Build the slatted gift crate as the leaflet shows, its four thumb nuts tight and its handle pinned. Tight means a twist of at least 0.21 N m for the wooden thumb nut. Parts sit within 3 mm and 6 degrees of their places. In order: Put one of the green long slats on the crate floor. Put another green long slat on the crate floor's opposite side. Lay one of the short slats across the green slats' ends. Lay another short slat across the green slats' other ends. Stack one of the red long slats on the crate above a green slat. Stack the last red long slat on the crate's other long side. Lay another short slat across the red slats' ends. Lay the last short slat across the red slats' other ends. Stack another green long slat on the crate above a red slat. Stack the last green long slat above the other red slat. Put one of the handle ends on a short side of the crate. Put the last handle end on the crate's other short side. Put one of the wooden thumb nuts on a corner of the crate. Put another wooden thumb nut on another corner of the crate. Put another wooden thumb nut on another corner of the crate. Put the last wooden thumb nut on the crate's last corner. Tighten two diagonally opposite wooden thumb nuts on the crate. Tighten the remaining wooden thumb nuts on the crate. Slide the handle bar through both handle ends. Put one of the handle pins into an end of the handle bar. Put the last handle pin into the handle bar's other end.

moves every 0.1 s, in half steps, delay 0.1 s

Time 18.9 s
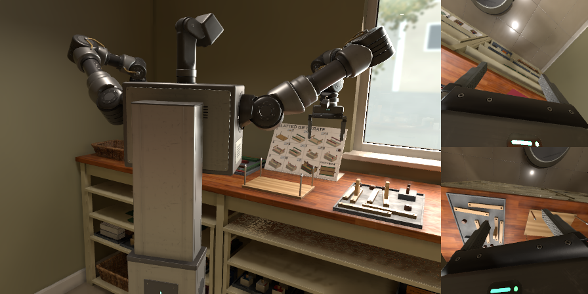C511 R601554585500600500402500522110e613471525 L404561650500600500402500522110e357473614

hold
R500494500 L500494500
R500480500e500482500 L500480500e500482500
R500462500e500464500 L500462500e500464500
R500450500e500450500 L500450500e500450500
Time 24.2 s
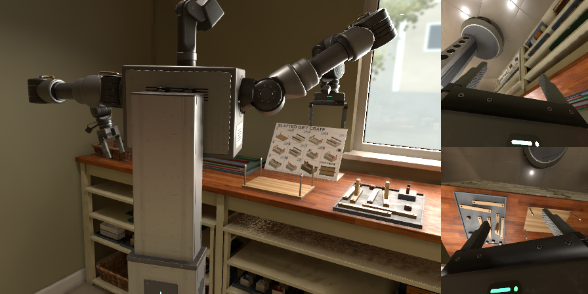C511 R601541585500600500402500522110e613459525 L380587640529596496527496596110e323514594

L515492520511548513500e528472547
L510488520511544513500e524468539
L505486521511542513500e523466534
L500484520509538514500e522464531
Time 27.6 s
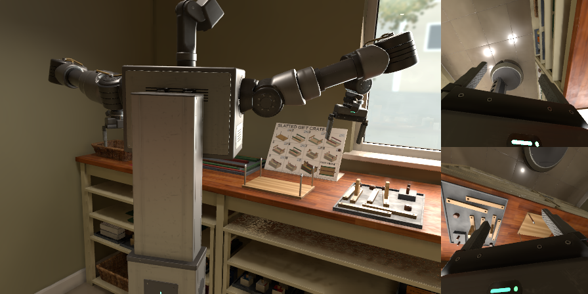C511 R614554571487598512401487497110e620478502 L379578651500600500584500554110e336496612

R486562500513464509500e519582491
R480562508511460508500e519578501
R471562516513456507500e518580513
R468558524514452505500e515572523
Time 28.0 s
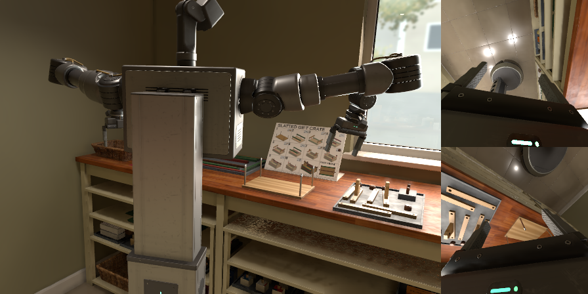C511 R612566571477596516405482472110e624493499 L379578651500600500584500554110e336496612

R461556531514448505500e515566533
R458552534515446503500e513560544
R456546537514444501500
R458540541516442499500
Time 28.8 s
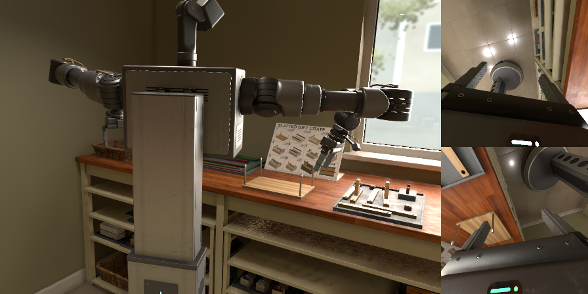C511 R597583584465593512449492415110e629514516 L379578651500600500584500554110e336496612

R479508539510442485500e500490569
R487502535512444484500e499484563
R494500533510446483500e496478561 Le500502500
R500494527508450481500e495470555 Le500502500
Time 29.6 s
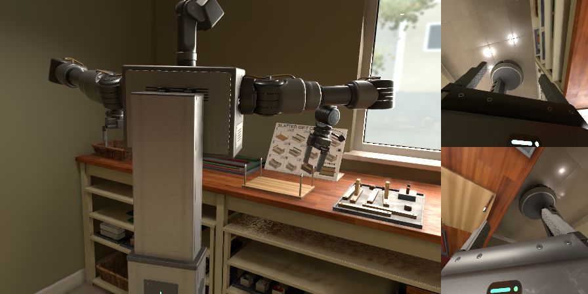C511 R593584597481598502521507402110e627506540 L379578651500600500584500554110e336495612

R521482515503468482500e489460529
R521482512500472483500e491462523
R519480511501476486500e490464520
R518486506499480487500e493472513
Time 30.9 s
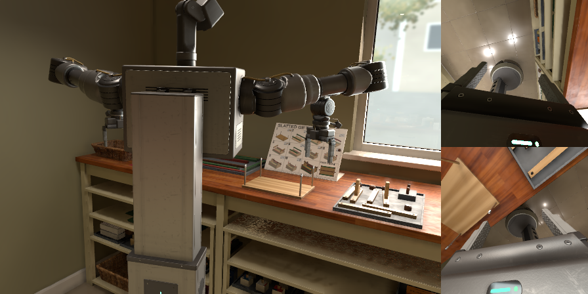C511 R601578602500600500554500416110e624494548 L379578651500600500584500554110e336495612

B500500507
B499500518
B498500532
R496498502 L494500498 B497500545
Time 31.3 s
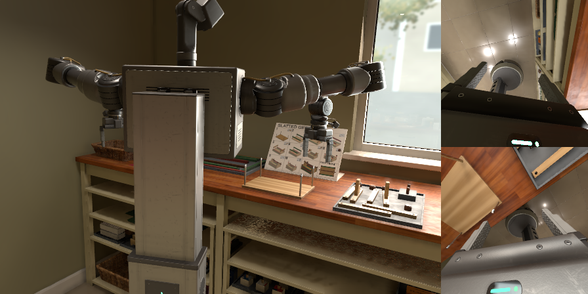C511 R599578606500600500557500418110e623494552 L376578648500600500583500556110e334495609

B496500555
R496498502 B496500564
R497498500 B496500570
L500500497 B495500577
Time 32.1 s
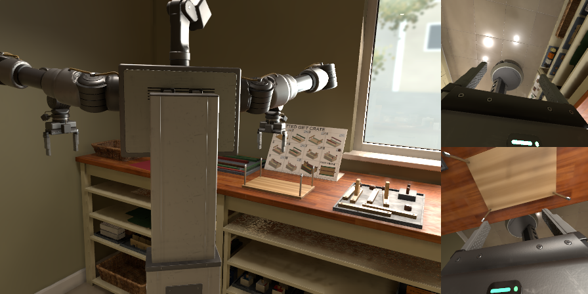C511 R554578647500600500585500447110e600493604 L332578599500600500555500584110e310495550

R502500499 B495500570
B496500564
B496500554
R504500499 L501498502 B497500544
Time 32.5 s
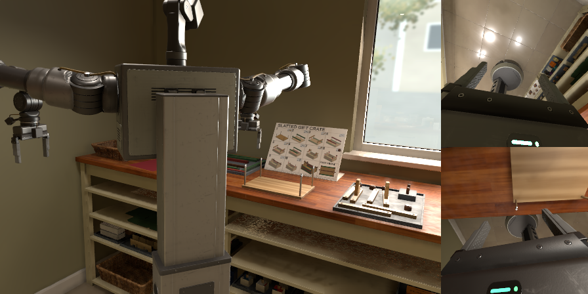C511 R530578658500600500593500463110e579493628 L320578572500600500539500592110e307495515

B498500532
L501498504 B499500519
R502502501 B500500507
R504502501500502502500 L503500505 B506500499
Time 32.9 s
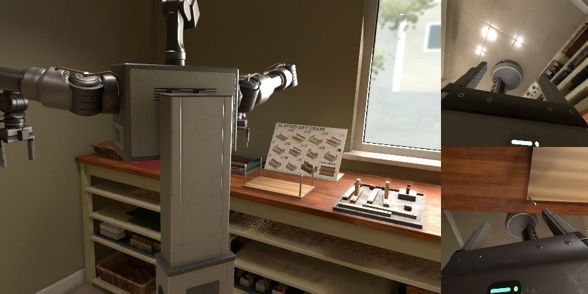C511 R516578663500600500596499472110e568494638 L315578556500600500529500596110e308495498

B516500496
B527500493
B536500491
B545499488
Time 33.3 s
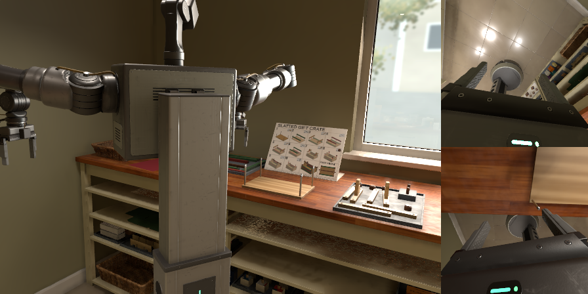C511 R515578669499600500596501470110e567494642 L313577564500600500530500595110e306495505

B553499487
B561499486
B566499487
B568499485
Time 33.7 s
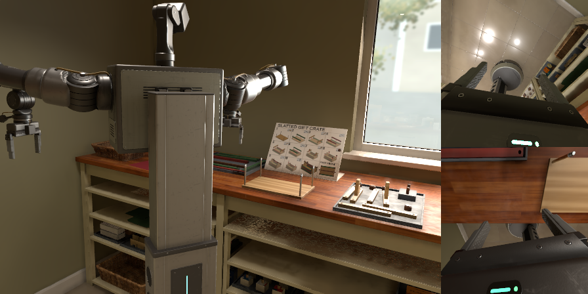C511 R510578688499600500594501467110e561494657 L304578590500600500534500594110e296495530

B571499485
B572499485
B572499485
B567499486
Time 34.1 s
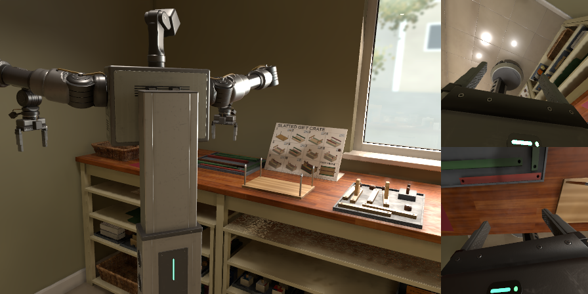C511 R504578709500600500593500463110e554494679 L295578620500600500537500593110e283495563

B564499486
B558499487
B551499489
B543499492
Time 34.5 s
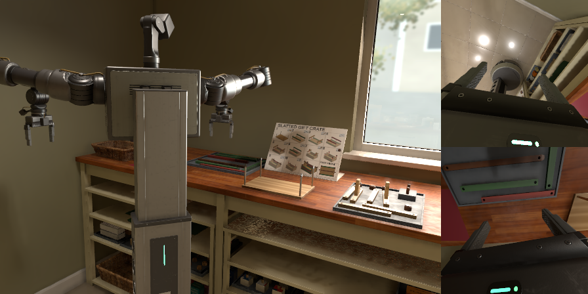C511 R500578734500600500591500459110e549494699 L287578655500600500542500591110e273495595

B534500494
B525500496
B514500498
hold
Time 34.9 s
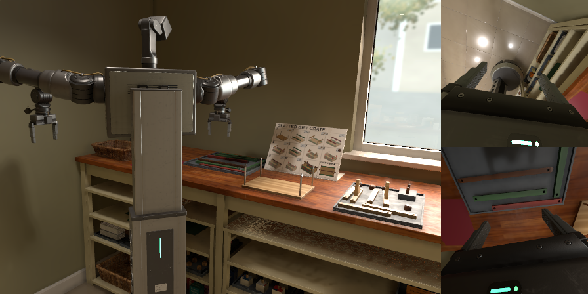C511 R498578746500600500591500458110e546494711 L284578670500600500543500590110e268495612

hold
hold
hold
hold
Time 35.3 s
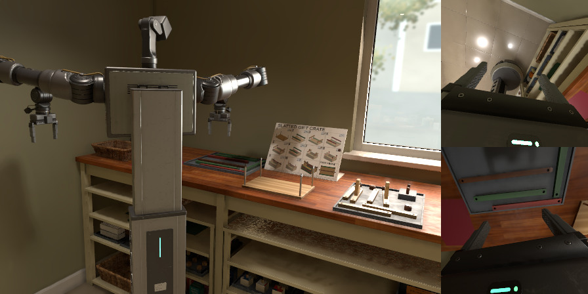C511 R498578745500600500591500457110e546494712 L284578669500600500543500590110e268495613

hold
hold
hold
hold
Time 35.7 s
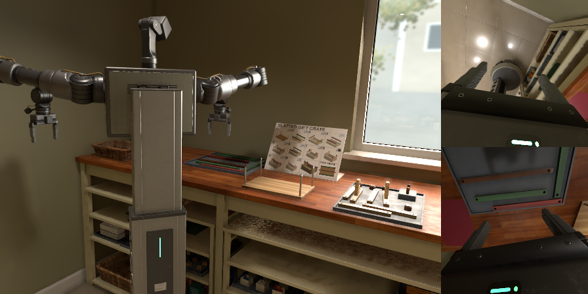C511 R498578745500600500591500457110e546494712 L284578669500600500543500590110e268495613

hold
hold
B500500499
B500500495
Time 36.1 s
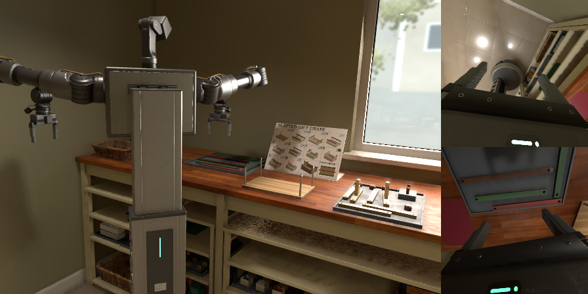C511 R498578745500600500591500457110e546494712 L284578669500600500543500590110e268495613

B500500489
B500500482
B500500476
B500500470
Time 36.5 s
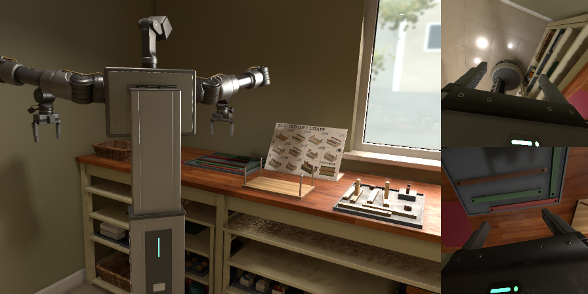C511 R503578742500600500589500454110e549494708 L286578674500600500546500589110e268495618

R502500499 L501500502 B500500464
R504500498 L501500502 B500500458
B500500453
L503498501 B501500447
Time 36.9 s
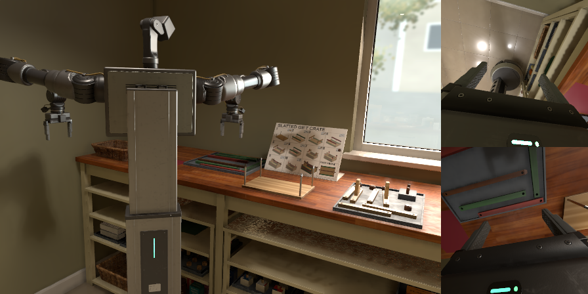C511 R518578733500600500583500445110e558494696 L294578690500600500556500583110e270495634

B501500442
B500500437
B500500432
B500500430
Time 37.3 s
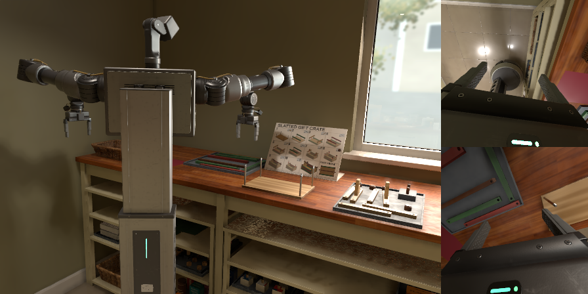C511 R538578716500600500573500431110e572494673 L311578712500600500569500572110e277495660

B500500425
R501500499 B500500422
L501500501 B501500419
R501500498 B501500415
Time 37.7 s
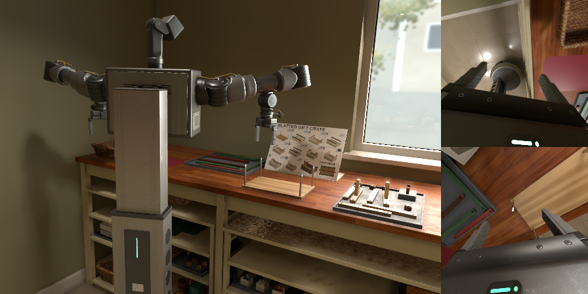C511 R557578693500600500559500419110e583494641 L333578731500600500581500558110e292495690

B500500413
B500500413
B500500411
B500500412
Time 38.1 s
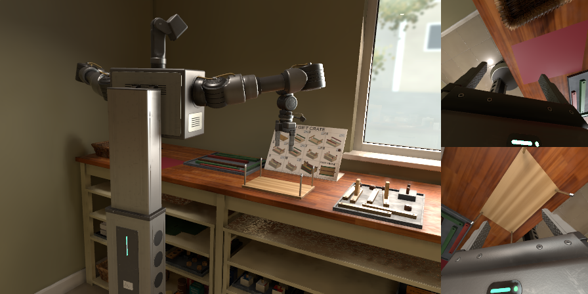C511 R577578654500600500534500406110e587494601 L373578753500600500594500533110e318495721

B500500410
B501500410
B501500410
B500500412
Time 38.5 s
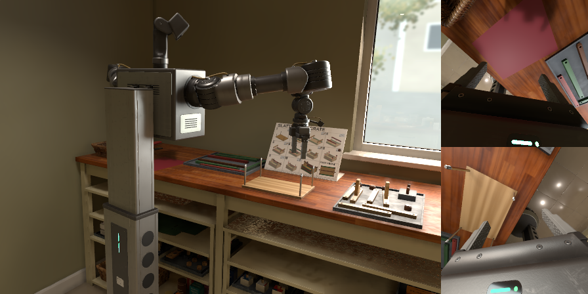C511 R584578619500600500512500401110e581494560 L407578762500600500599500511110e352495746

B500500413
B500500416
B501500418
B500500420
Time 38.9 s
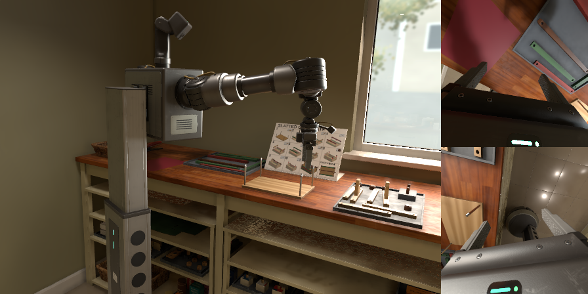C511 R582578575500600500484500401110e565494524 L452578761500600500599500483110e389495760

B500500424
B500500428
B501500432
B501500436
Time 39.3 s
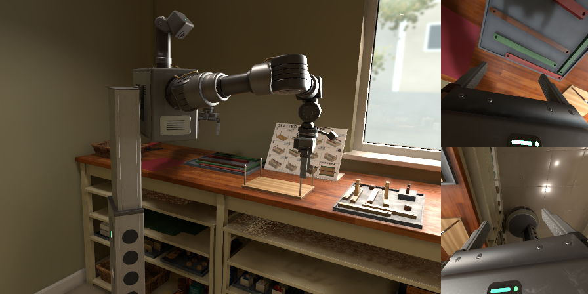C511 R572578542500600501463500407110e544494495 L485578752500600500593500462110e424495765

L498500501 B500500442
B500500447
R499498503 L496500502 B500500452
B500500457
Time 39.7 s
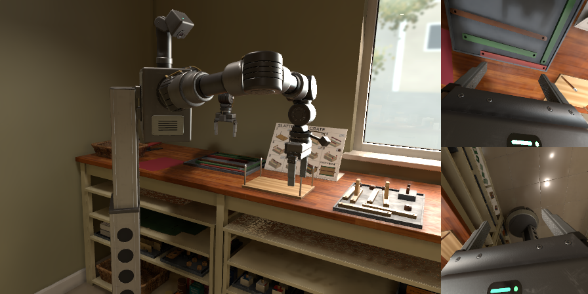C511 R561578521500600501449500414110e523494477 L506578742500600500586500449110e452495763

B500500463
R501500502 B500500469
L498500501 B500500475
B500500481
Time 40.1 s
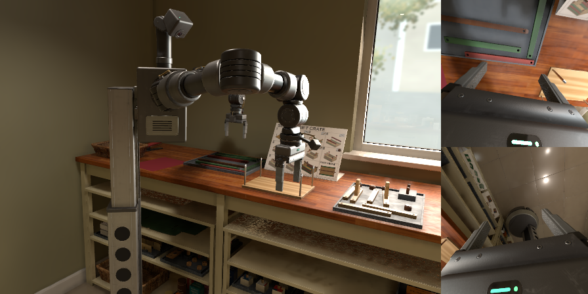C511 R550578506500600501439500421110e509494467 L522578732500600500579500439110e469495760

B500500487
R500500503 L498500501
hold
hold
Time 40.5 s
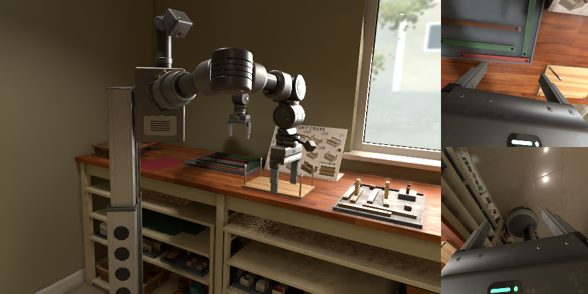C511 R547578503500600501437500423110e503494464 L525578729500600500577500436110e475495758

hold
hold
hold
hold
E510501
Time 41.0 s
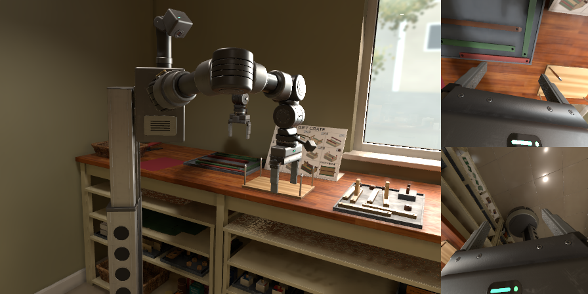C511 R547578503500600500437500422110e503494464 L525578729500600500577500436110e475495758

E532502
E564504
E597506
E625508
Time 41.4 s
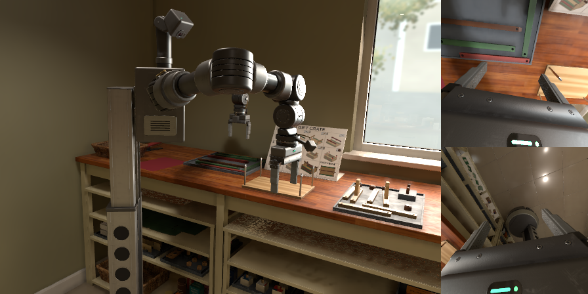C511 R547578503500600500437500422110e503494464 L525578729500600500577500436110e475495758

E644509
E654510
E651510
E637509
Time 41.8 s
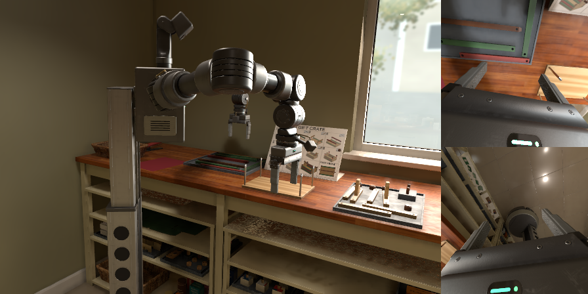C511 R547578503500600500437500422110e503494464 L525578729500600500577500436110e475495758

E612507
E580505
hold
hold
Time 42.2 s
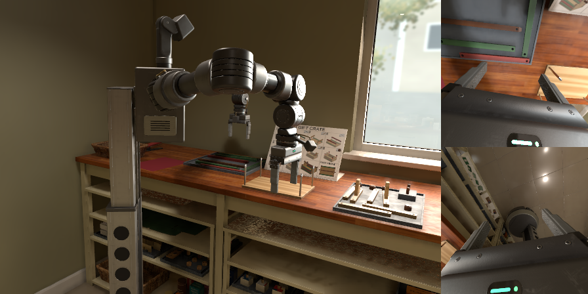C511 R547578503500600500437500422110e503494464 L525578729500600500577500436110e475495758

hold
hold
hold
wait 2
L497508505500512500460e497496500
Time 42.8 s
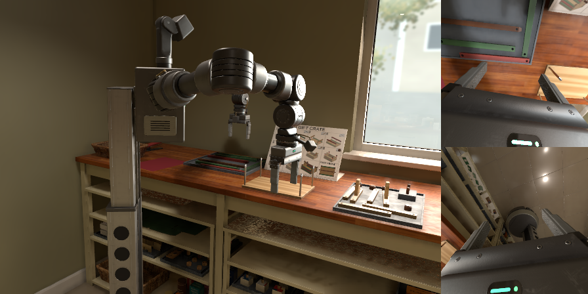C511 R547578503500600500437500422110e503494464 L525578729500600500577500436110e475495758

L492520511500526500460e494496501
L482540522500550500460e485508507
L475556529500568500500e475524514
L468566534500582500500e471536516
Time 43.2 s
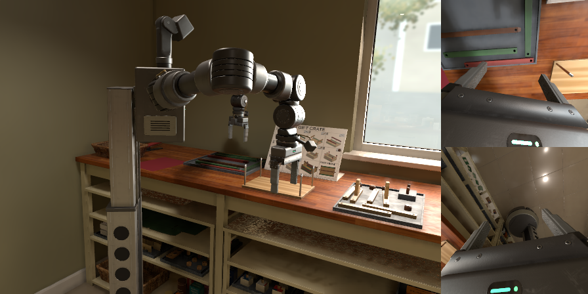C511 R547578503500600500437500422110e503494464 L523583731500600500561500421110e474495758

L467570533500586500460e467540518
L465570532500586500460e470538515
L466572530498586499460e468540514
L468572531498588499471e464546516
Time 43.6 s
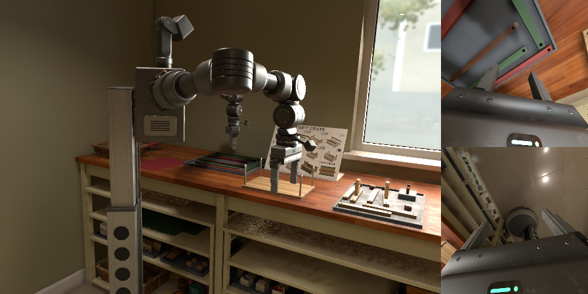C511 R547578503500600500437500422110e503494464 L518595737499600500515500401063e468502761

L467572533501586498500
L469566529501576498500
Re500498500 L475558524500560500500e479530505
L485544514500538500500
